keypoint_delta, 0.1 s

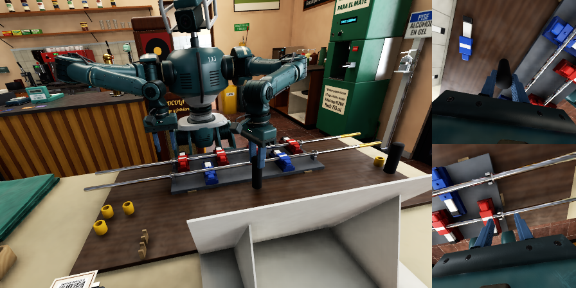R -209 312 662, 0 100 0, -98 0 -17, 43. L 102 317 527, 0 100 -1, -43 1 90, 31. Base. Camera 438, -3 43 90, 100 7 0

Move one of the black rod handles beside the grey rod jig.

R500500500 L500506500513500475487501529 B500500500
